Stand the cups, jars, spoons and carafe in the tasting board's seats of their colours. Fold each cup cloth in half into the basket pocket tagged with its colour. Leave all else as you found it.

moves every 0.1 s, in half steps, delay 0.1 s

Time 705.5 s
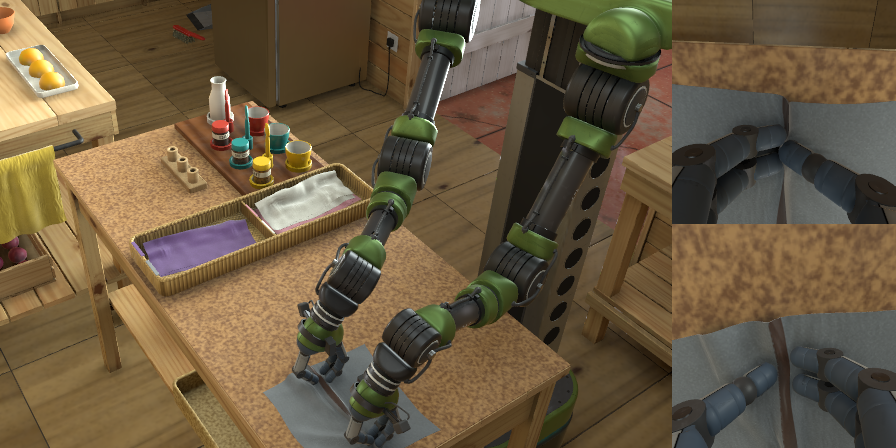C538 R503793508503600502586497551006t500488643i512511644m488511645e545729597 L527794472503600502415504447000t500505640i512493643m488493643e597755542

Rt500508497i500493498m500492498
Rt500504499i500496499m500494499 Li500499501
Rt500506498i500495498m500492498 Lt500497500i500502500m500503500
Rt500507497i500493498m500492497 Lt500491496i500507497m500508497
Rt500509496i500491497m500490496 Lt500489495i500509497m500510497
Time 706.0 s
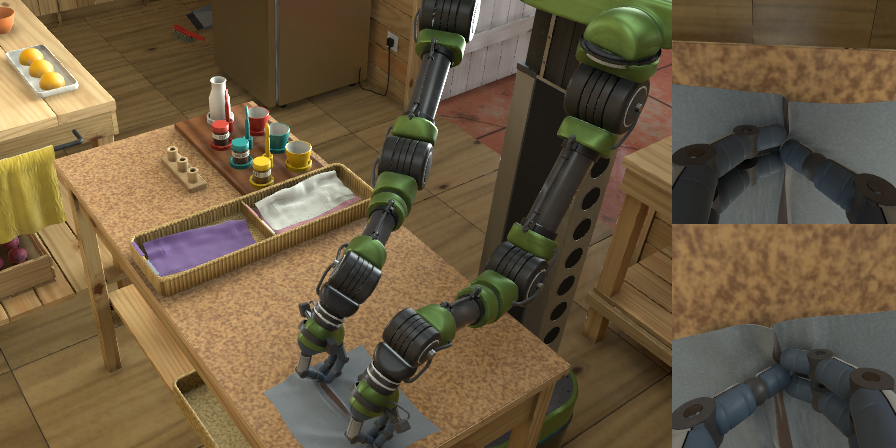C538 R504793508503600502586496551000t500496640i512506643m488507644e545729597 L527794472503600502415504447000t500506641i512493643m488493644e597755542

Rt500509496m500490496 Lt500489494i500510496m500510496
Ri500492497 Lm500510496
Rt500509495i500492496m500490496 Lt500489494m500510496
Ri500491496
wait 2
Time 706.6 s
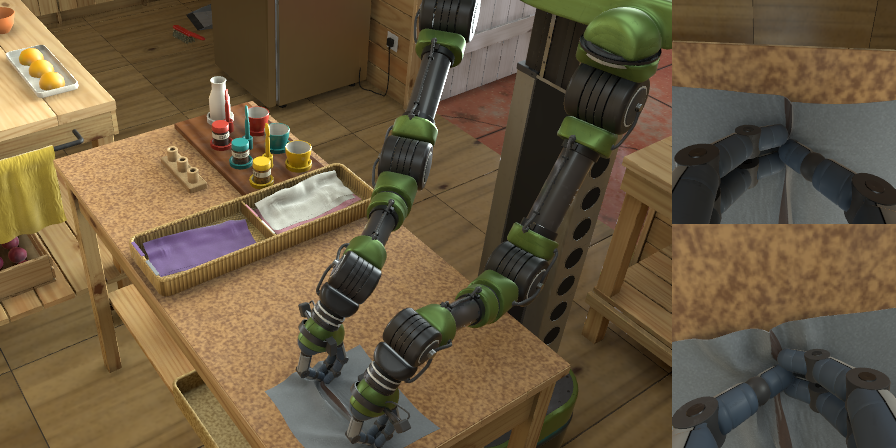C538 R504793508503600502586496551000t500497640i512504643m488506644e545729597 L527794472503600502415504447000t500505641i512494643m488494644e597755542

hold
R500496504 L502496502
R500488504 L502488502
R502480504t500509496m500490496 L502480504m500510496
R502476504 L502476504
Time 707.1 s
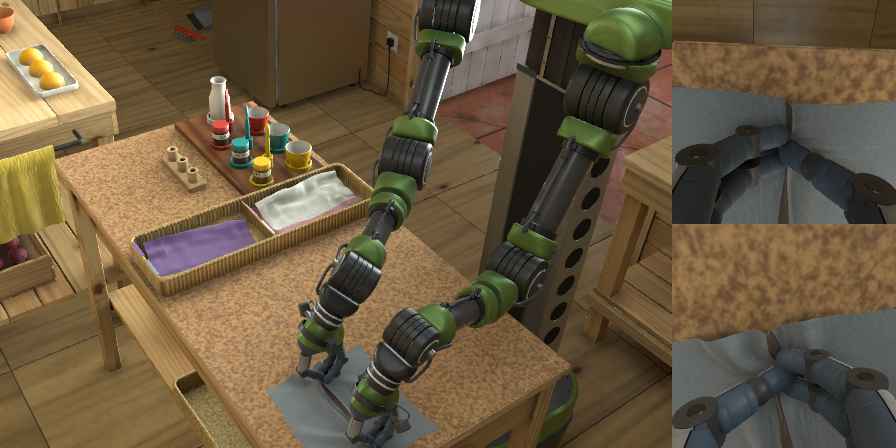C538 R504793508503600502586496551000t500497640i512503643m488505644e545729597 L527793472503600502415504447000t500505641i512495643m488495644e597755542

R503476506t500504499i500496499m500496499 L503478506t500493497i500505498m500505498
R503482506t500494503i500505502m500505502 L503482506t500504502i500496502m500496502
R503488506t500481505i500517503m500517503 Lt500517504i500485503m500484503
R503492506t500488504i500510502m500510502 L502492504t500512504i500489503m500489503
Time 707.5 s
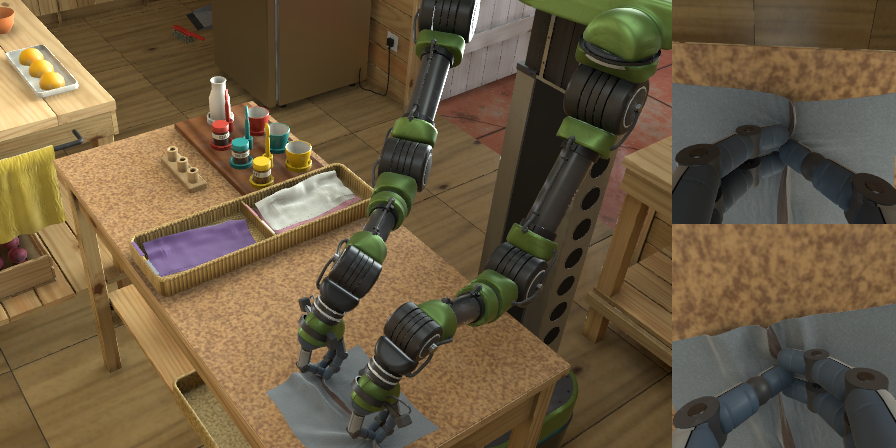C538 R504790508503600502586496551000t500497641i512504644m488505644e546730598 L527790472503600502415504447000t500506642i512494644m488494644e597755542

R503494506t500484503i500514502m500514502 L502494504t500517503i500484502m500484502
R504494504t500486501i500514501m500514501 Lt500513501i500487501m500487501
Rm500512500 Lm500490500
L502496502
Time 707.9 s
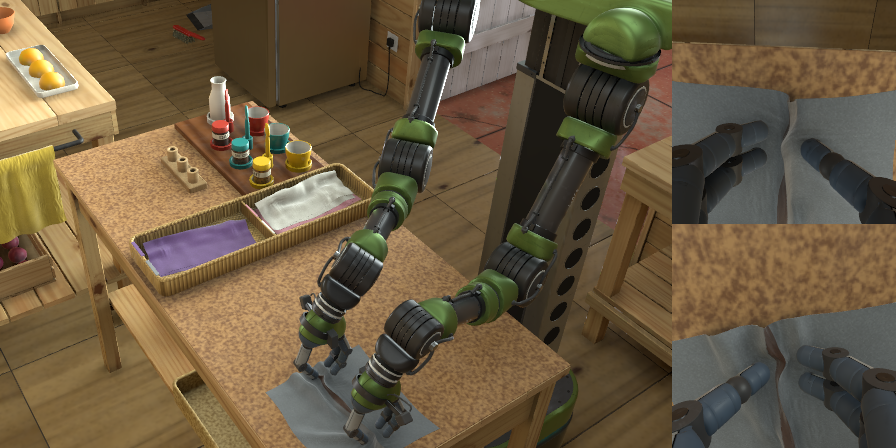C538 R504789509503600502586496551025t500478646i512520647m488521647e546731599 L527789472503600502415504447029t500524646i512478647m488478647e597755542

hold
hold
hold
R502504504 L504504504
R502508504 L507510507
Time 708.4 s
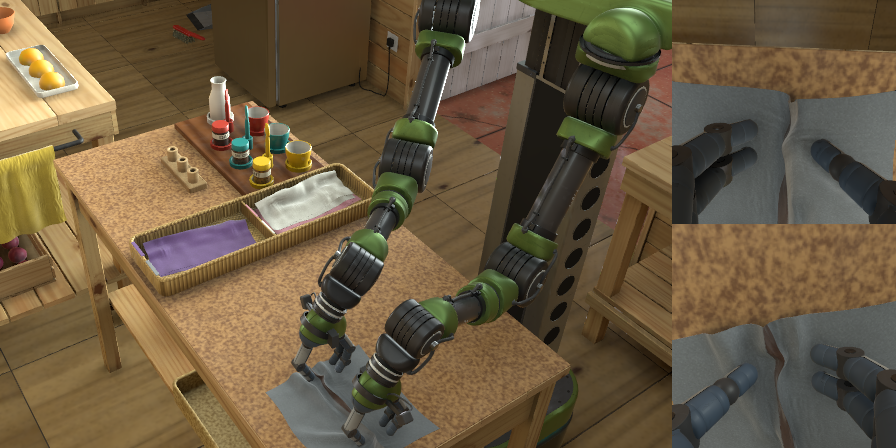C538 R504789508503600502586496551040t500471646i512528647m488528646e546731599 L527789472503600502415504447040t500529646i512472647m488472647e597755542

R501516506 L509516509
R502518504 L509518509
R502518504 L507516507
R502516504 L506514505
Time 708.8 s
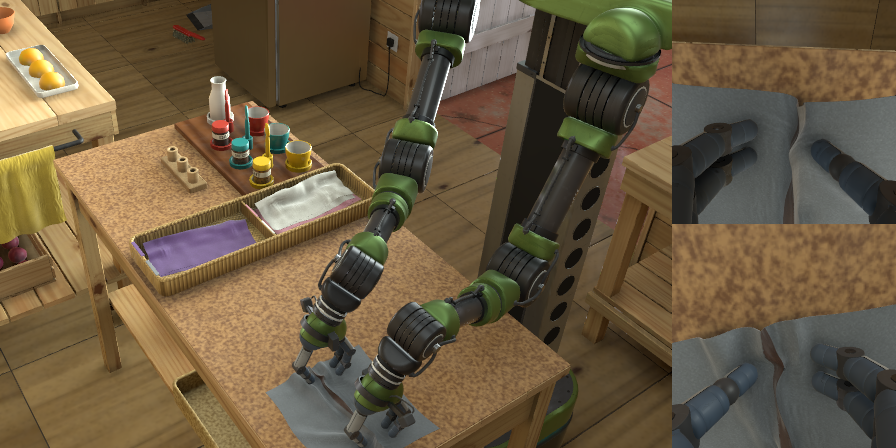C538 R505792509503600502586496551040t500471646i512528647m488528646e546731599 L529792473503600502415504447040t500529646i512472647m488472647e599756543

R500512504 L504512504
R500512504 L502512504
L502512504
Rt500499500
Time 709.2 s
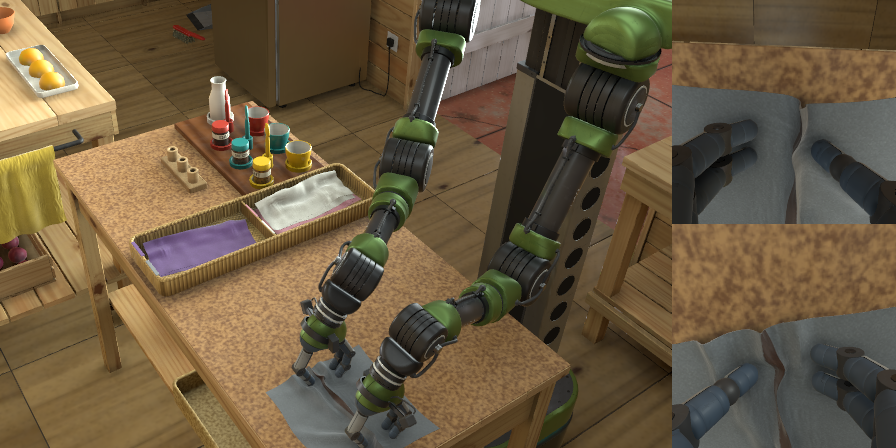C538 R504792509503600501586497551039t500472645i512528647m488528646e546731599 L529793473502600502415503447040t500529645i512472647m488472647e599757544

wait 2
Rt500502500i500497499m500498500 Lt500499500i500503499m500502499
Rt500509498i500491498m500492499 Lt500493498i500507498m500507498
Rt500517495i500485496m500486497 Lt500498500i500503499m500502499
Rt500519494i500485496m500486496 Lt500492499i500506499m500506499
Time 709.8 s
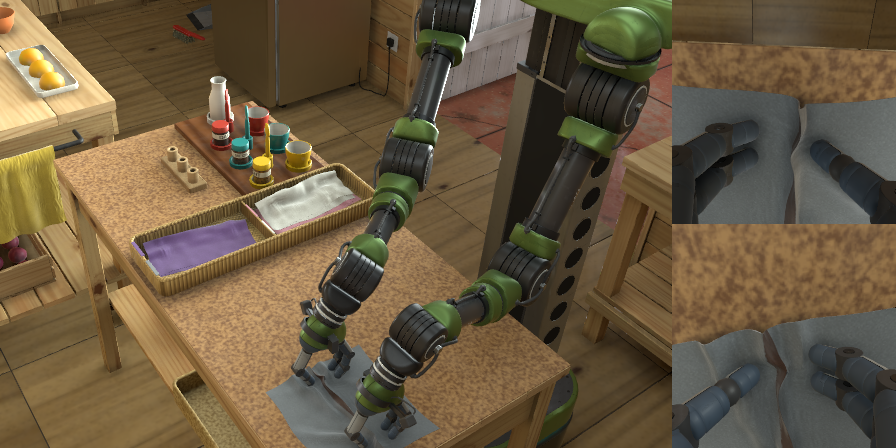C538 R504793508502600501586498551035t500473644i512525646m488526646e546731599 L529793473502600501415502447036t500528645i512475646m488475646e599757544

Rt500517494i500487496m500488496 Lt500500501i500500501m500500501
Rt500506499i500493499m500492499 Lt500492498i500506499m500506499
Rt500499502i500499501m500498501 Lt500498500i500501500m500501500
Rt500495504i500502502m500501502 Lt500489497i500507498m500507498
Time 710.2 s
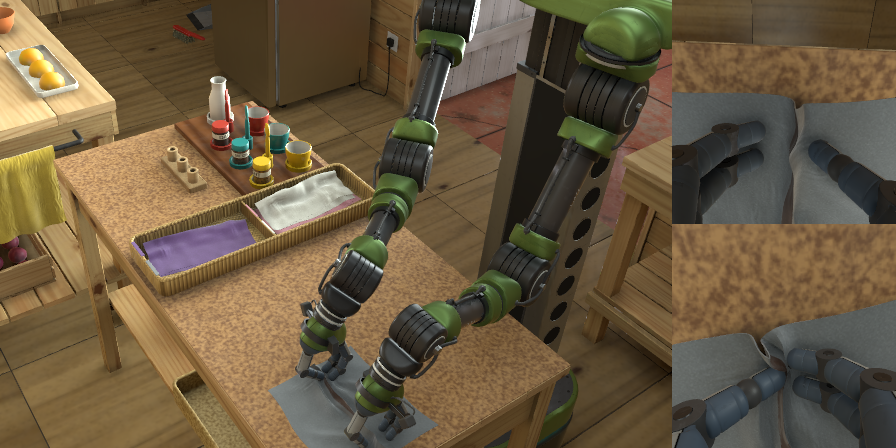C538 R505794509503600502586496551001t500493638i512510642m488512642e546731599 L529793473502600501415502447032t500527645i512478646m488478646e599757544

Rt500495504i500503502m500502502 Lt500497500i500502500m500501500
Rt500495503i500503502m500503502 Lt500490498i500507499m500507499
Rt500495503i500503502 Lt500501501i500499501m500499501
R502504504t500492503i500505502m500505502 Lt500493499i500505499m500505499
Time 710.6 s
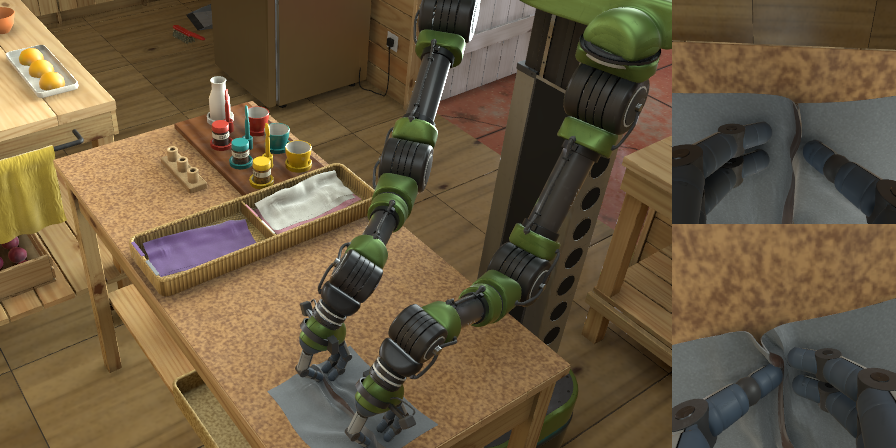C538 R504793509503600502586496551005t500490642i512512644m488513644e546731598 L529793473502600502415502447023t500523643i512483645m488483645e599757544

Rt500490503i500508502m500506502 Lt500485496i500510497m500510497
Rt500489503i500508502m500507502 Lt500484495i500511496m500511496
Rt500489503i500508502 Lt500489497i500507498m500508498
Rt500489503i500507501m500506501 Lt500499501i500502501m500502501
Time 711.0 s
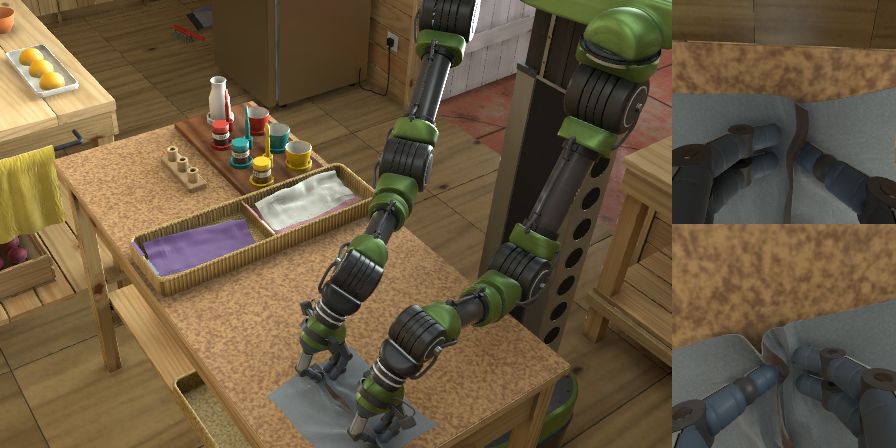C538 R505793509503600502586496551013t500486643i512516645m488516645e546731598 L529794474502600502415503447003t500511641i512491643m488491643e599757544

Rt500494503i500503501m500503501 Lt500503503i500500502m500499502
Rt500500501i500497500m500498500 Lt500504503i500497502m500497502
Rt500506498i500491498m500492498 Lt500507504i500493503m500492503
Rt500512495i500487496m500487496 Lt500509504i500490503m500490503
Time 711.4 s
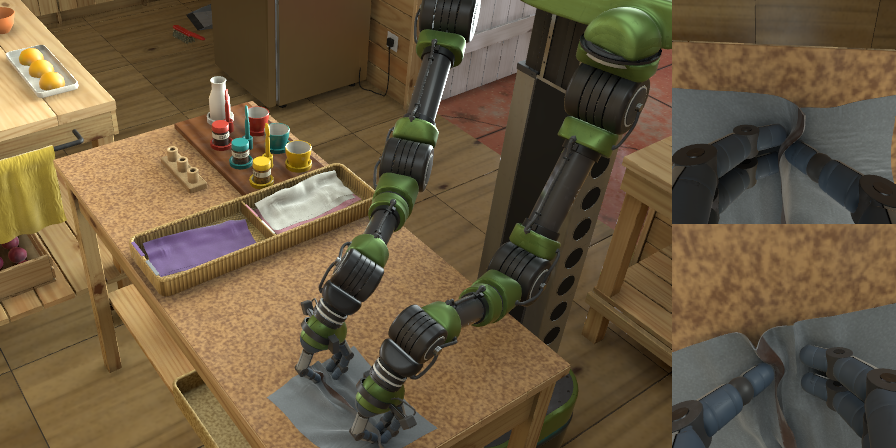C538 R505793509503600502586497551019t500484644i512520646m488520646e546731598 L529794474503600502415503447000t500509641i512493644m488493644e599757544

Rt500511496m500490497 Lt500510504i500489503m500490503
Rt500504499i500495499m500496499 Lt500511503i500490502m500490502
Rt500498502i500500501m500500501 Lt500512504i500491502m500491502
Rt500496503i500503502m500502502 Lt500512504i500492502m500492502
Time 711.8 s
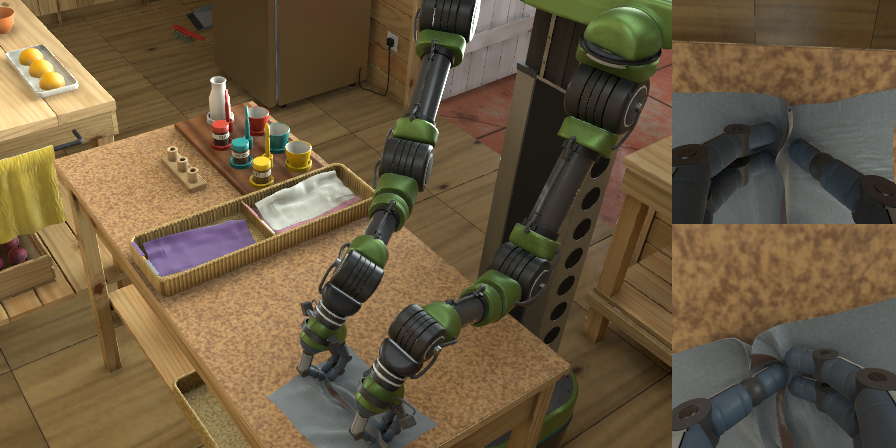C538 R505794509503600502586496551000t500493640i512509643m488510643e546731598 L529793474503600502415503447011t500513643i512485646m488485646e599757544

Rt500495503 Lt500512504
Ri500503502m500503502 Lt500512503
Lt500513503
Li500498501m500498501
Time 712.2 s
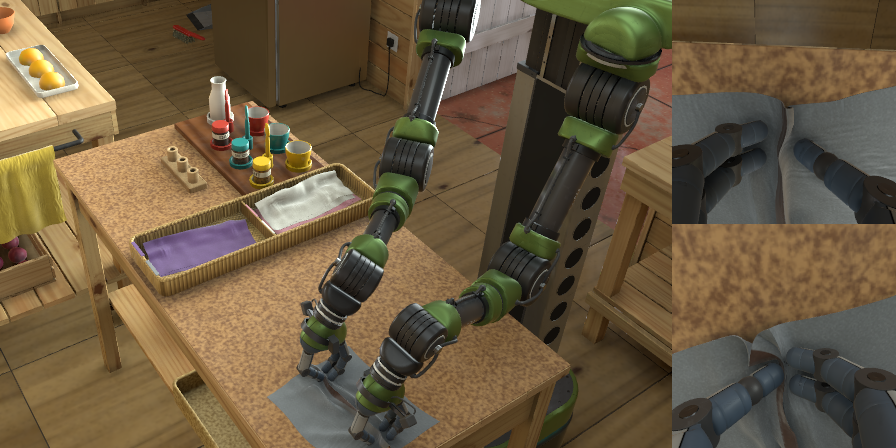C538 R505793509503600502586496551003t500491643i512510645m488511645e546731598 L529793474503600502415503447020t500517644i512479647m488479647e599757544

Rt500496502i500503501 Lt500512504i500499501
Rt500495502 Lt500507502i500499500m500500499
Lt500499500i500504499m500504499
Rm500503501 Lt500494498i500507497m500508497
Lt500493498i500508498
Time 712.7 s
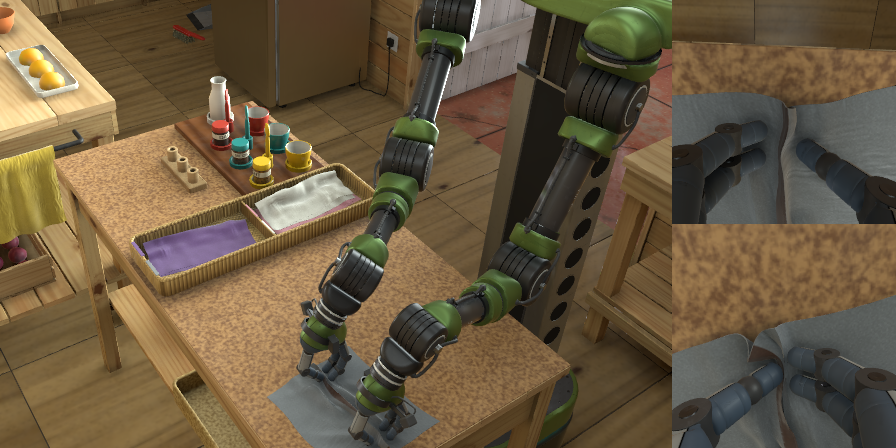C538 R505793509503600502586496551004t500490643i512511645m488511645e546730598 L529793474502600502415503447021t500517645i512479647m488480647e599757544

Ri500502501
Lt500497500m500502500
Ri500502501m500502501 Lt500499500i500500501m500500501
Lt500501501m500499501
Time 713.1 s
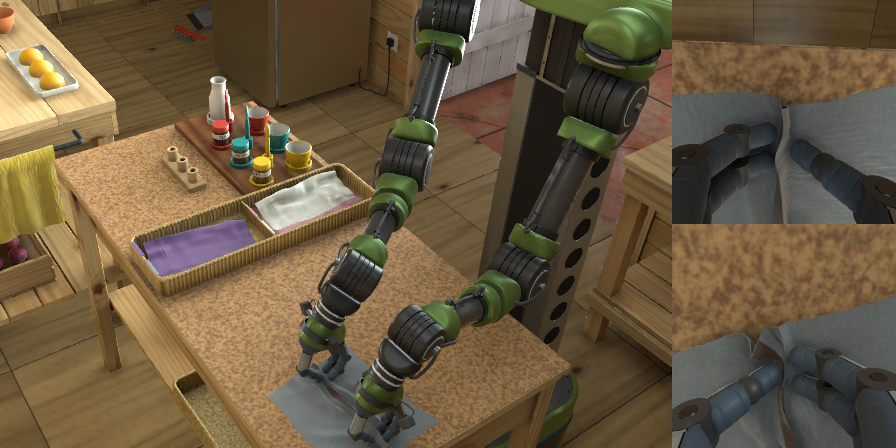C538 R504793509503600502586496551005t500490643i512512645m488512645e546731598 L529793473502600502415503447009t500513643i512487645m488487645e599757544

Li500498501
Rt500498501i500500501m500500501 Lt500496499i500502499m500502499
Rt500502500i500497500m500497500 Lt500489496i500507497m500508497
Lt500483493i500512495m500513495
Rt500501500i500498500m500498500
Rt500499501i500499500m500499500 Lt500493497i500508498m500506498
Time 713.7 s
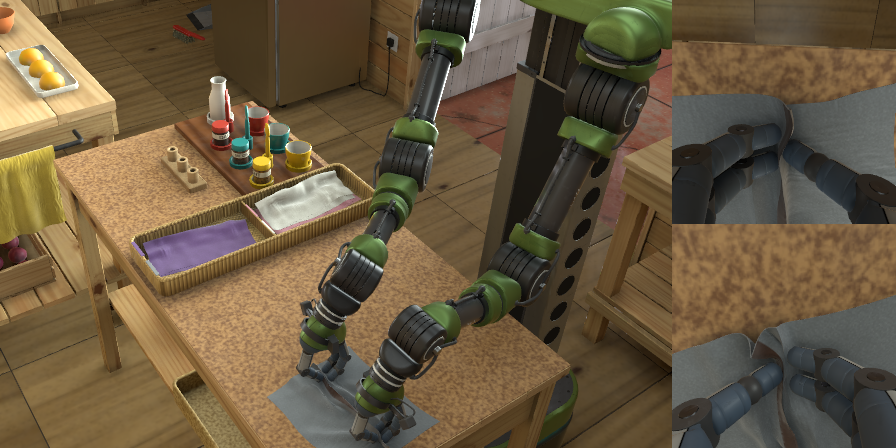C538 R505793509503600502586496551003t500491643i512511645m488511645e546731598 L529794474503600502415503447000t500505641i512491643m488492643e599757544

Rt500504499i500496499m500496499 Lt500491496i500509497m500508497
Rt500510496i500491497m500491497 Li500510497
Rt500513493i500489495m500489495 Lm500509497
Rt500510495i500491496m500490496 Lt500490495
Rt500507497i500494498m500493498 Li500511496
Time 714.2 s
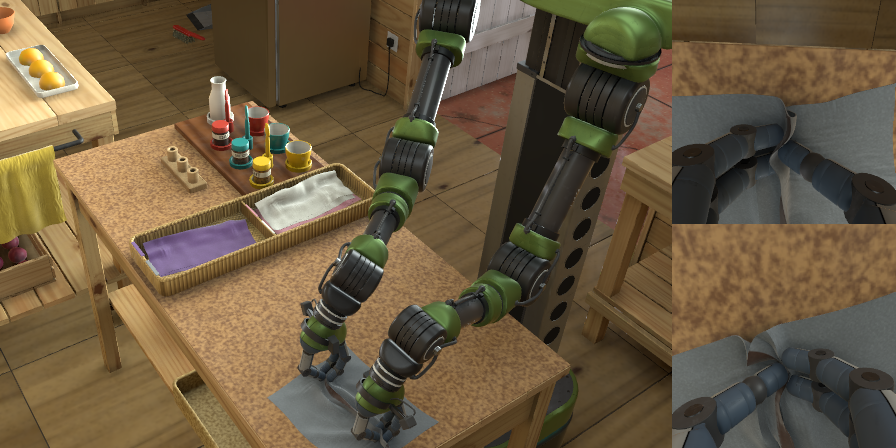C538 R505793509503600502586496551000t500495642i512507644m488507644e546731598 L529794474503600502415504447000t500505641i512491644m488493643e599757544

Rt500508497i500493498m500493498
Rt500512494i500490496m500490496 Lt500489495m500509496
Ri500489495m500489495
Rt500513493
Lm500510496
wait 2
R498498504 L500498502
R498490504m500489496 L502492502
R496486502t500508496i500493497m500493497 L502488504498500502500t500494497i500508498m500506498
R496482502t500496501i500502501m500502501 L505484507495500506500t500505502i500498501m500497501
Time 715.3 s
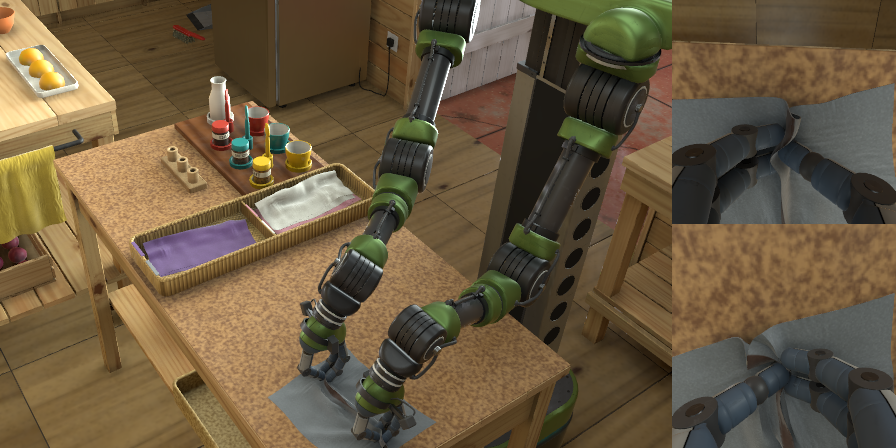C538 R504793509503600502586496551000t500495642i512506644m488506644e546731599 L529793474503600502415504447000t500504641i512492644m488493644e599757544

R494480499t500486503i500512502m500512502 L509484511495500508500t500515504i500490502m500489502
R492482499t500488503i500509502m500509502 L513486511493500509500t500513504i500491502m500490502
R490486497t500484503i500514502m500514502 L513490511t500515503i500487502m500486502
R490492495500498498500t500494501i500506501m500506501 L513496511495498506500t500506501i500495501m500495501
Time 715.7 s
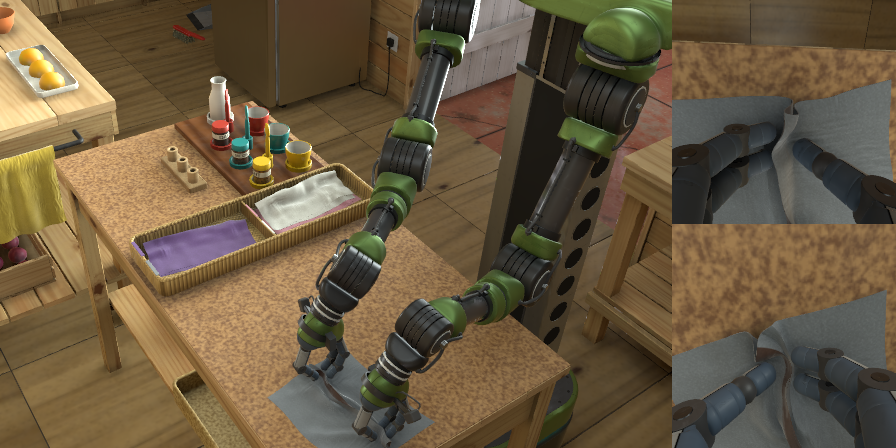C538 R503790508503600502586496551014t500484645i512515646m488515646e545730598 L530791475499600499415499447015t500517645i512484646m488485646e601758546

R492494495502498498500t500492500i500509500m500509500 L511496511497498506500t500508500i500492500m500492500
R494496497502496498500t500495500 L509498509498498504500m500495500
hold
R500496502500498498500i500502500m500502500
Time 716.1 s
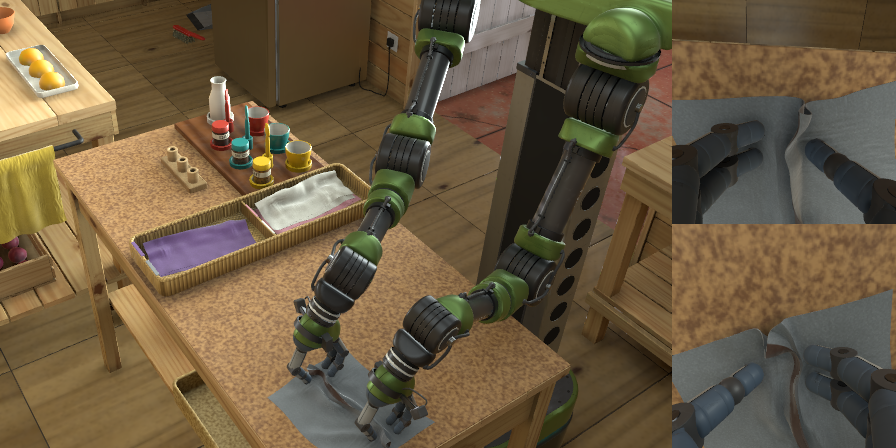C538 R502790507504600503585495552032t500475645i512524646m488524646e544726596 L532791476496600498416496446032t500525646i512476646m488476646e604760548

L502498504
R500498504
R500498504
hold
hold
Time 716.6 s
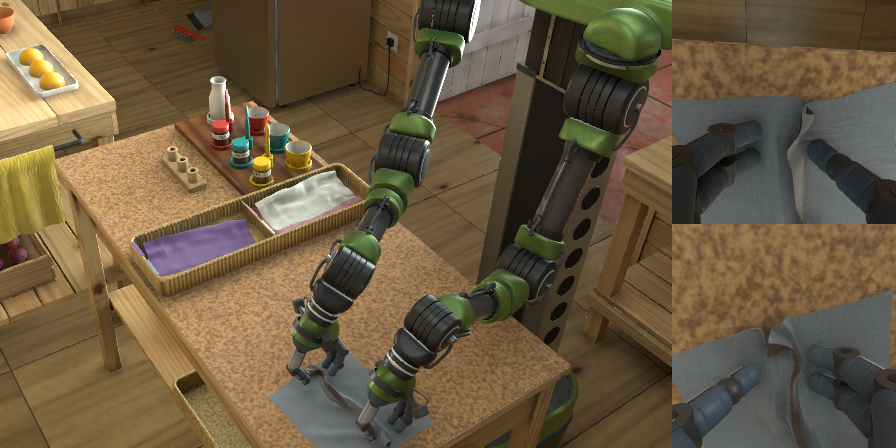C538 R502790507505600503585494553034t500474645i512525646m488525646e543726596 L532791476496600498416496446034t500526646i512475646m488475646e604761549

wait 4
R506502503t500498500i500502500m500502500 L498502500t500498500i500501500m500501500
R510508501 L494506497t500491498i500506499m500506499
R510512499 L494508497t500497500i500501500m500502500
R508512499 L496508500t500490497i500507498m500508498
R506510503 L498506502t500502501i500500501m500500501
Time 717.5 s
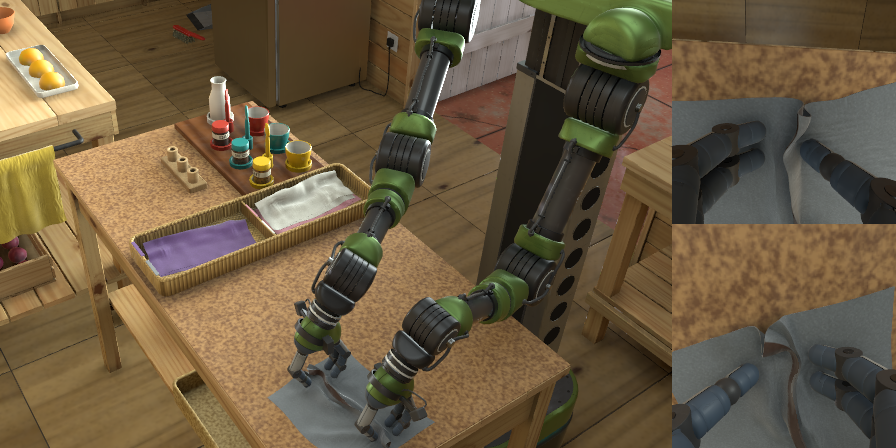C538 R503791507505600503585494553037t500472646i512527646m488527646e544725596 L532792475497600498416496446026t500521645i512478646m488479646e604760548

R504508504 L500506502
hold
Rt500502500i500498500m500498500 Lt500501500m500499500
R503502506t500506498i500496499m500496499 L500504502t500496499i500501500m500502500
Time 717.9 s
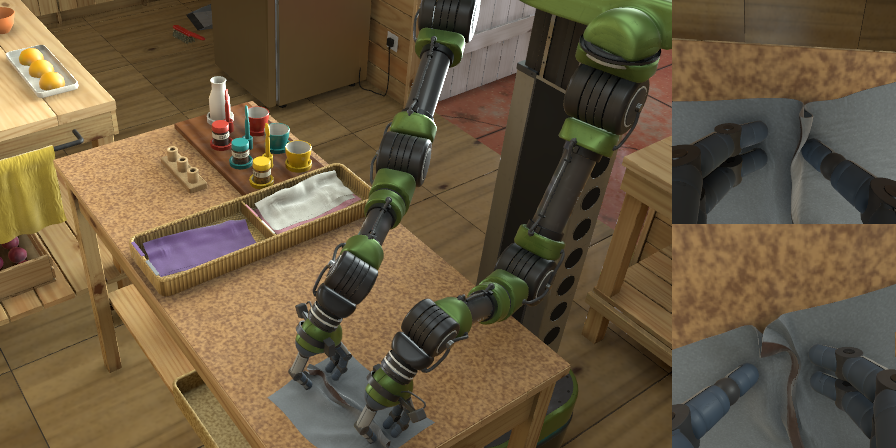C538 R503792506505600503585494553038t500472645i512527646m488527646e544725595 L531793475496600498416496446025t500522645i512480646m488481646e604760548

R505502507t500503500i500497500m500497500 L498504500t500497500i500502500
R507502509t500504500i500498500m500498500 Lt500495498i500504499m500504499
Rt500509498i500494499m500494499 L496504500t500498501i500502501m500502501
R507502507t500504500i500496500m500496500 L496504498t500496499i500503499m500503499
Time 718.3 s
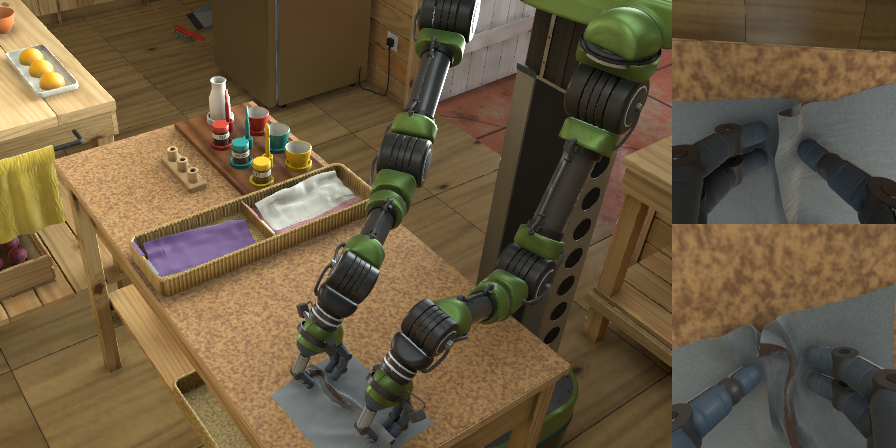C538 R504792507504600503585495553032t500475645i512524646m488524646e544726596 L531793475497600498416496446020t500518644i512480646m488482646e604760548

R507502507t500501500i500500501m500499500 L494504497t500489496i500510497m500509497
Rt500506499i500495499m500495499 Lt500481491i500517494m500516494
Rt500501501i500499501m500499501
Rt500505499i500495499m500496499 Lt500491496i500509497m500509497
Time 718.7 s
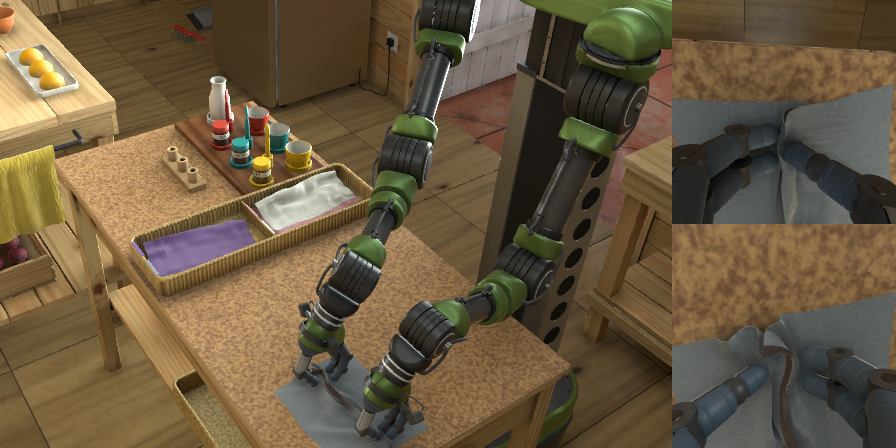C538 R504793507505600503585494553021t500480644i512519646m488519646e545727596 L530793474497600498416496446000t500506640i512490643m488490643e603760548

Rt500497501i500501501m500502501 Lt500498500i500503500m500505499
Rt500503499i500497499m500498499 Lt500501502i500500501m500502500
Rt500506499i500496499m500496499 Lt500503503i500498502m500500501
Rt500505499 Lt500504503i500497502m500499501
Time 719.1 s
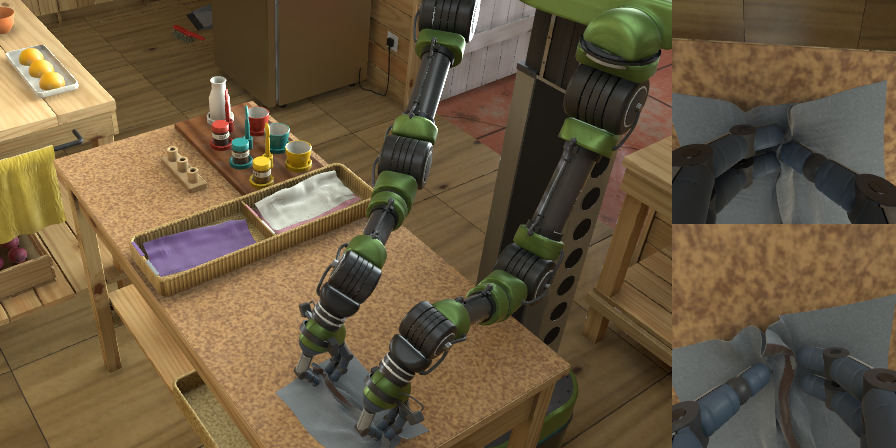C538 R505793507505600503585494553019t500482644i512517646m488518646e545728597 L530793475496600498416496446000t500507641i512491644m488490644e603760548

Rm500497500
Rt500502500i500498500m500498500 Li500499501m500500501
Rt500501500i500499500 Li500498501m500499501
Rt500499501i500501501m500501501 Lt500502501
Rm500501501
Lt500498500i500501500m500502500
R503500506t500499502i500500501m500499501 Lt500493497i500505498m500505498
R503502506t500502499i500497499m500497499 Lt500487493i500510496m500510496
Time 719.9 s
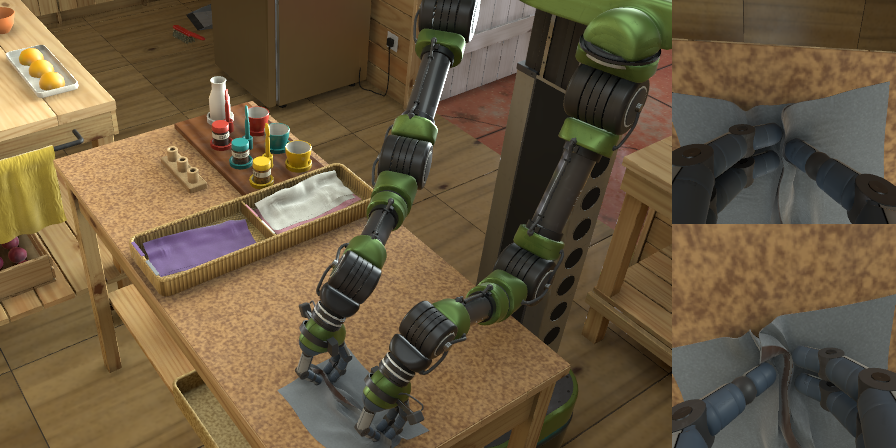C538 R505793507505600503585494553012t500485644i512515646m488515646e545728597 L530793474496600498416496446002t500509643i512490645m488490645e603760548

Rt500511496i500490497m500490497 Lt500485492i500511495m500513495
R503504506t500519491i500484494m500485494 Li500510496
R504504504
Rt500512494i500489495m500489495
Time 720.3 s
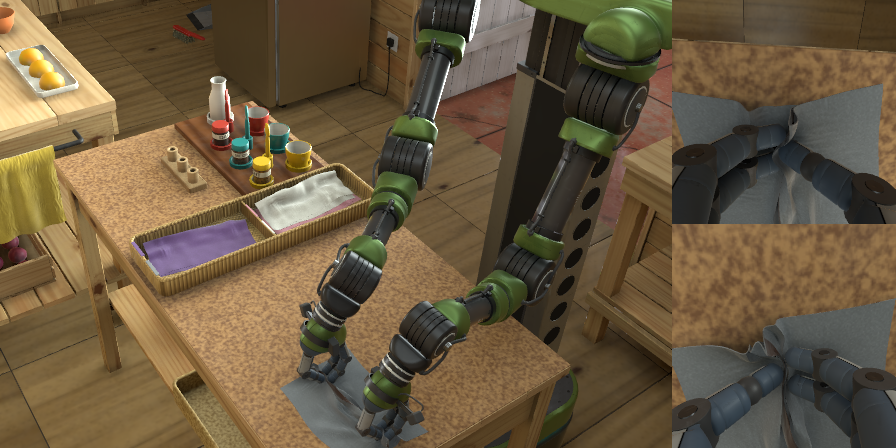C538 R505793508505600503585494553000t500493642i512508644m488508644e545728597 L530793474496600498416496446000t500505641i512493644m488493644e603760548

Ri500490496m500490496
hold
hold
Rm500490496
Rt500512495
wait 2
R502496504i500489495m500489495 L500496502
R502490504t500512494 L500490502
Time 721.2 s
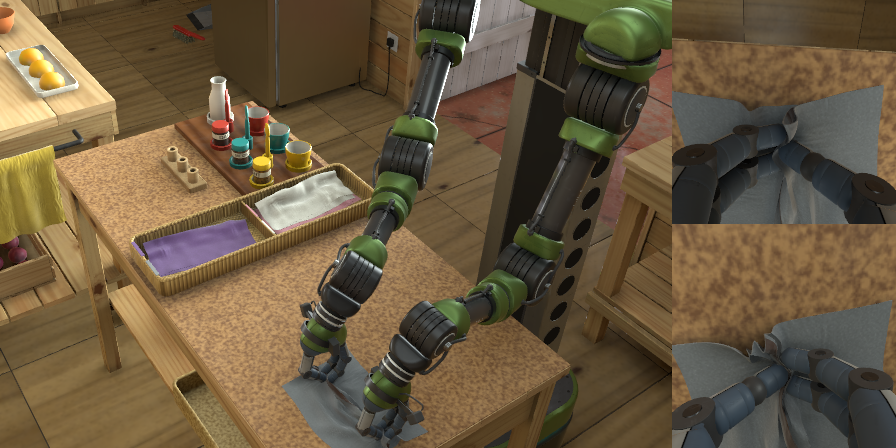C538 R505793508505600503585494553000t500494642i512507644m488507644e545728597 L530793475496600498416496446000t500505641i512493644m488493644e603760548

R504482504 L500484504
R504474504 L500478504
R504468504 L499472506i500510496
R504464504498500502500 L499468506500500498500
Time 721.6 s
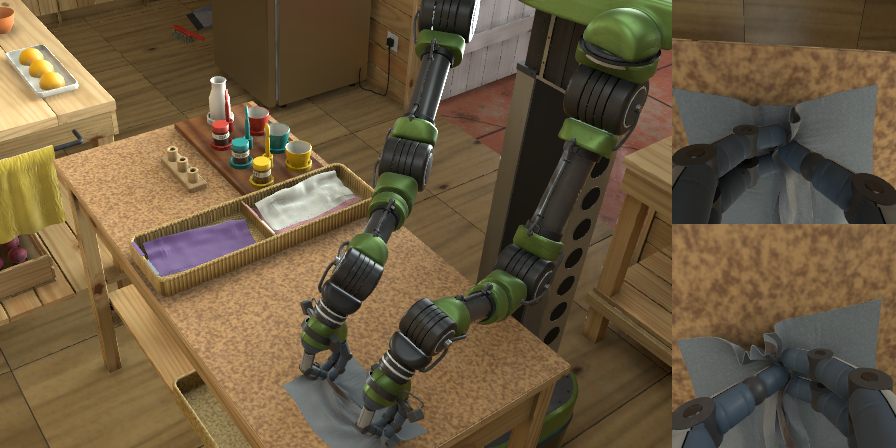C538 R506791508505600503585494553000t500494642i512507644m488507644e546729598 L530791475496600498416496446000t500505641i512493644m488493644e603760547

R504460504498500504500 L497462506502500496500
R505458507497500506500 L497456506503502494500
R505454509497500506500 L498452504505502494500
R505450509496500504500 L498448504
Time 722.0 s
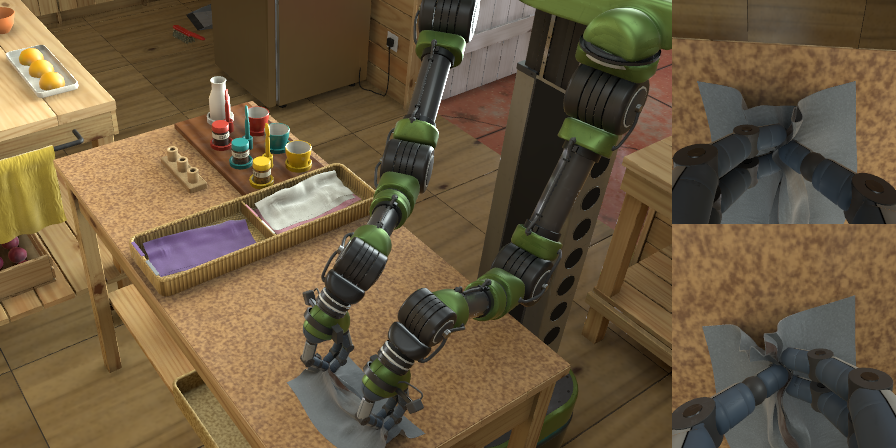C538 R506785508503600502585497553000t500494642i512507644m488507644e547731599 L530785475498600499416498447000t500505641i512493644m488493644e601759546

R507444509498502504500 L500446504502502498500
R509440509498502502500 L500440504
R511434511498502502500 L499432506500504500500
R511430511498502502500 L499428506
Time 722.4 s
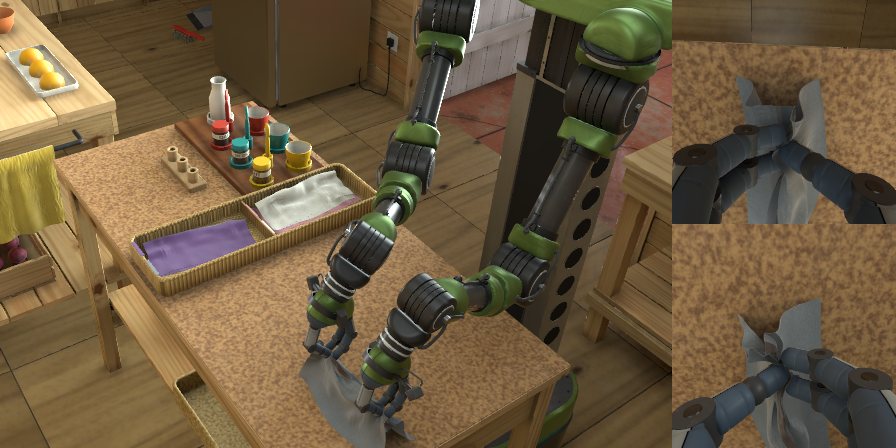C538 R507776509501600500585499552000t500494642i512507644m488507644e548733600 L530777475499600500415499447000t500505641i512493644m488493644e599756544

R511426511500504502500 L497426506500504498500
R509426511 L497428506500504498500
R509434511500504500500 L498436504
R507448511 L500444502500502500500
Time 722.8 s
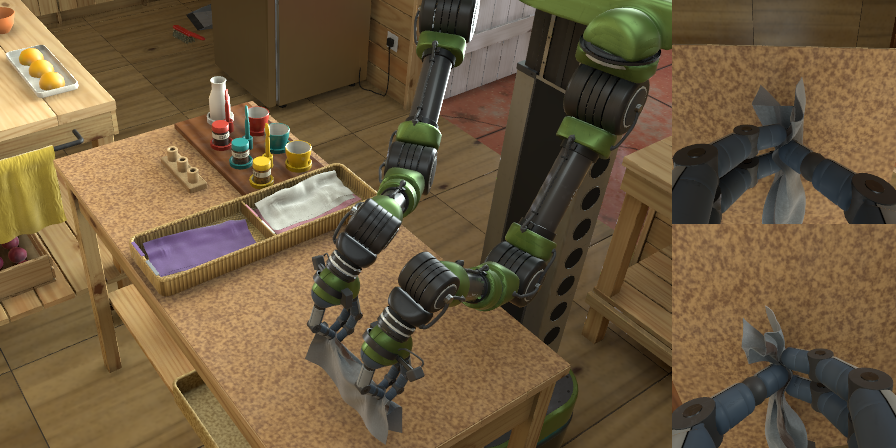C538 R509765510500600500586500551000t500494642i512507644m488507644e549733599 L529766476500600500414500449000t500505641i512493644m488493644e596753541

R505466509500502500500 L500462502500502500500
hold
hold
hold
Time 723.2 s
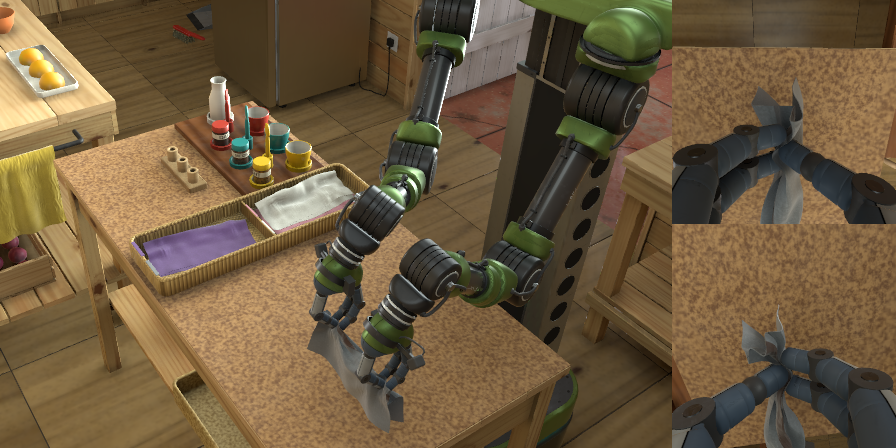C538 R510760511500600500587500550000t500494642i512507644m488507644e549732599 L529760476500600500413500450000t500505641i512493644m488493644e594751538

hold
hold
hold
hold
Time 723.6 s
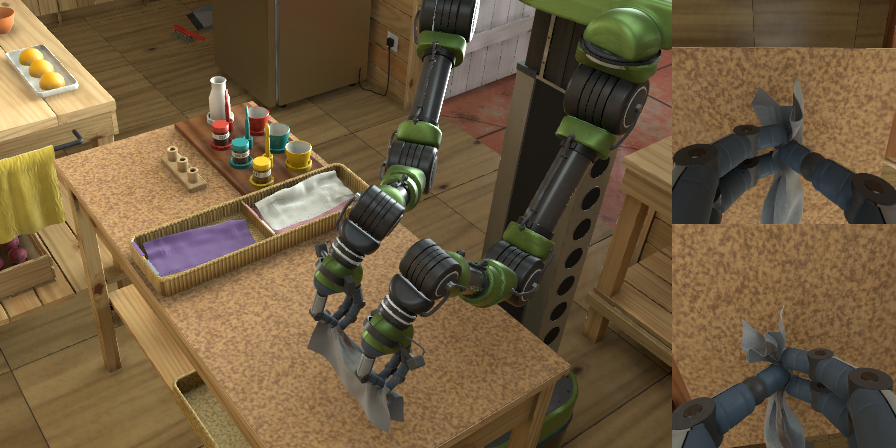C538 R510760511500600500587500550000t500494642i512507644m488507644e549732598 L529760476500600500413500450000t500505641i512493644m488493644e594751538

hold
hold
hold
R504498504500504498500 L500496502498504502500
R507498507500510496500 L498496502498510504500
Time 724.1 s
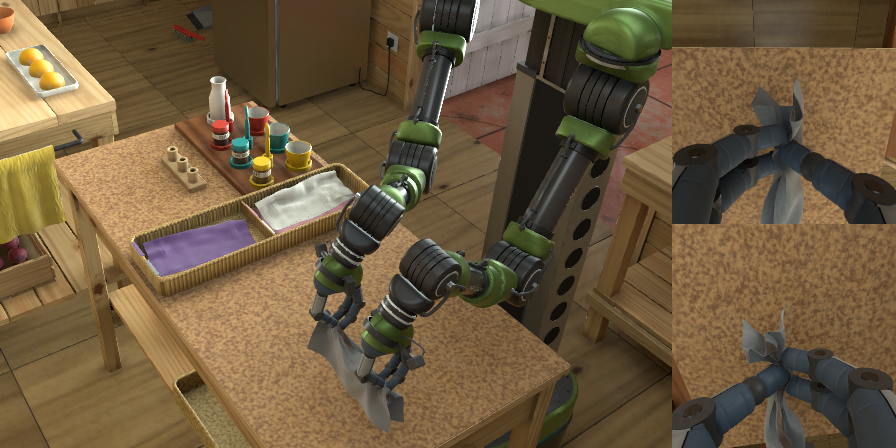C538 R509760511500600500587500550000t500494642i512507644m488507644e549732598 L529760476500600500413500450000t500505641i512493644m488493644e594751538

R511496509501514494500 L496496500495516506500
R513496511501518492500 L494496499495520508500
R515494513503520490500 L490496499493522507500
R517494514503522490500 L488496499493524509500
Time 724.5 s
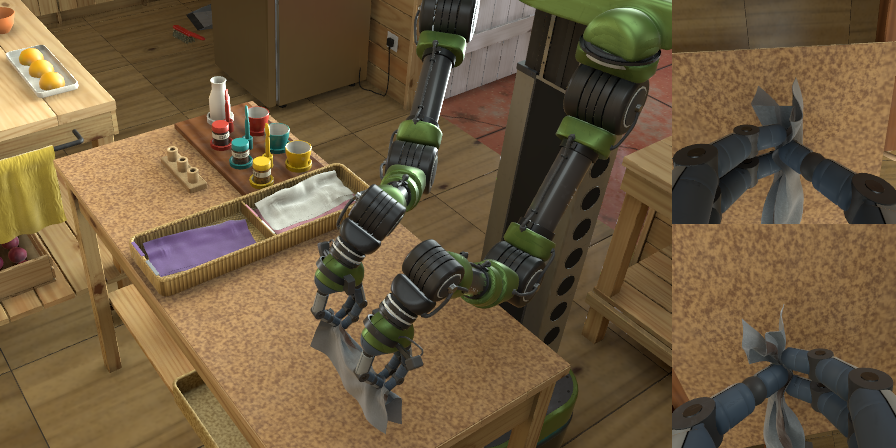C538 R511760512503600500590498544000t500494642i512507644m488507644e549732598 L529760476498600498410497457000t500505641i512493644m488493644e594751538

R519494514503524488500 L486494501493526509500
R521494514501526488500 L488494501493528511500
R521494514501526488500 L488494501493528511500
R521494512501526488500 L486494501495528512500
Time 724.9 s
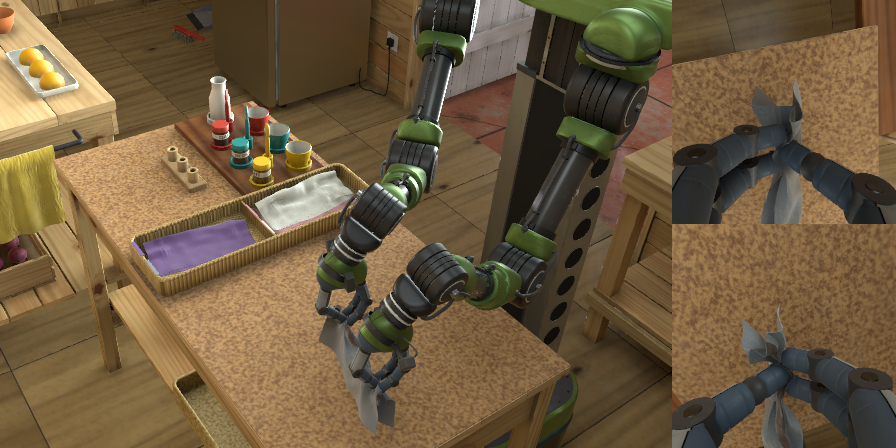C538 R514759514509600501594491532000t500494642i512507644m488507644e549730597 L526759475492600495405491470000t500505641i512493644m488493644e595752538

R521494512499526488500 L486492501495528512500
R523494510499526488500 L484492501495528512500
R523494510499526488500 L484494503495528512500
R521494508499524488500 L486494503497526512500
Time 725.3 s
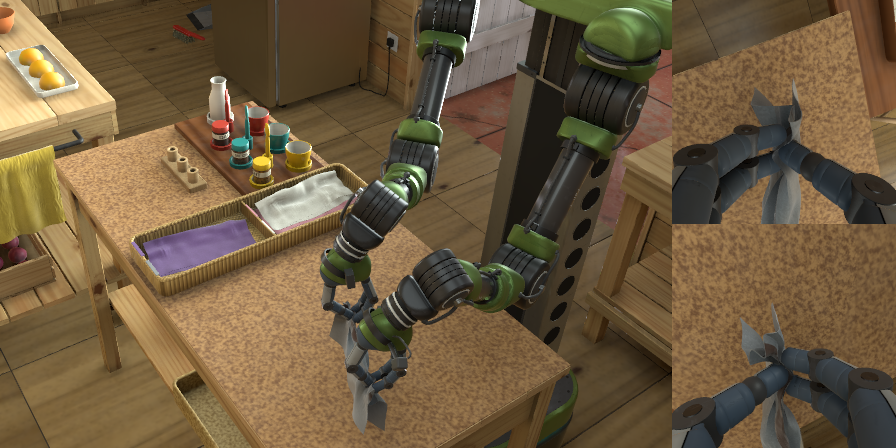C538 R517758515515599499597485518000t500494642i512507644m488507644e549730597 L524759475485599494402484485000t500505641i512493644m488493644e596752537

R519494508499522488500 L488494503497524512500
R515494507499520490500 L490494503497520510500
R513494507499518492500 L491496505499518508500
R511496507499514494500 L493496505499514506500
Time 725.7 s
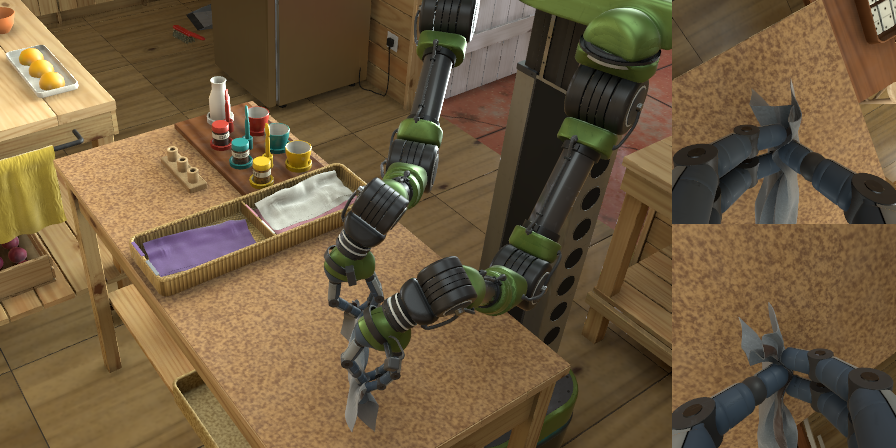C538 R521758516521598496598479506000t500494642i512507644m488507644e549730597 L521758475478598495402478499000t500505641i512493644m488493644e597751536

L495496506500510504500
hold
hold
hold
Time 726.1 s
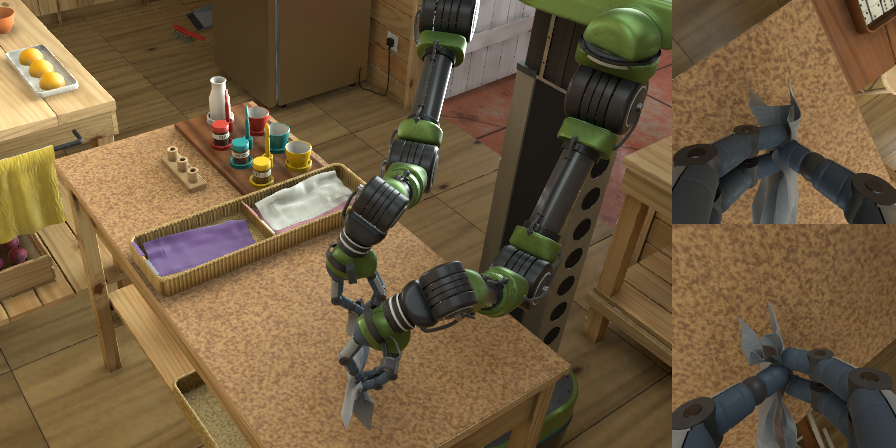C538 R522757516523597494597477500000t500494642i512507644m488507644e549730597 L520758475476597496403476505000t500505641i512493644m488493644e597751535

hold
L502498502
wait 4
R500498504498502500500
hold
hold
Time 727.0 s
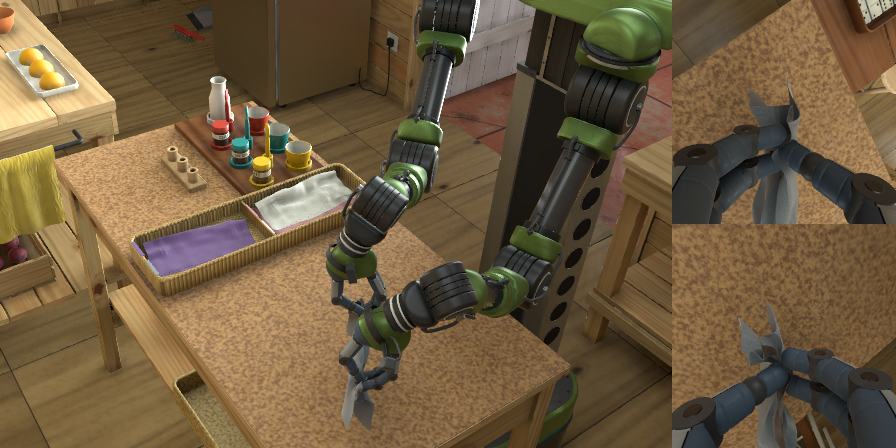C538 R522757516524597493597476500000t500494642i512507644m488507644e549730597 L520758475475597496403476505000t500505641i512493644m488493644e597751535

R502498502500500500500
hold
R502496502 L500498504
R499490506504498502500 L499502508506502499500
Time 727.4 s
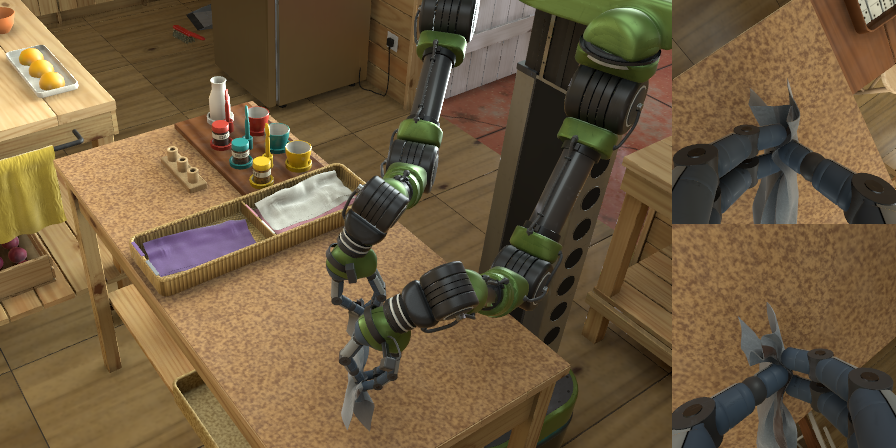C538 R522757516524597493597476500000t500494642i512507644m488507644e549730597 L520758475475597496403476505000t500505641i512493644m488493644e597751535

R499482510506496505500 L499504514512502497500
R497476514509494507500 L498508520520504496500
R496470518511492507500 L498512522525504494500
R496466518515492509500 L498514524531506493500
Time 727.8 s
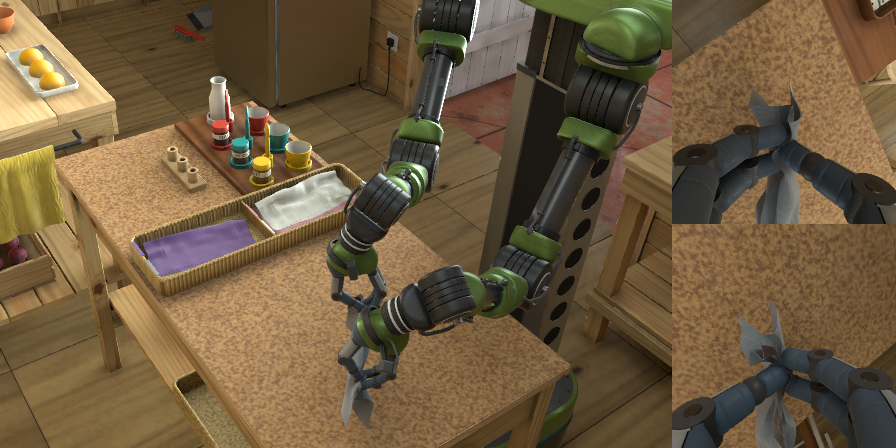C538 R522755517521598497598479501000t500494642i512507644m488507644e549729597 L520759477477597504403477505000t500505641i512493644m488493644e597750535

R496462520517492510500 L497514528533506493500
R496460520519492512500 L497516532537506493500
R496458522519490512500 L499516536539506491500
R496454520519490512500 L499518538541506492500
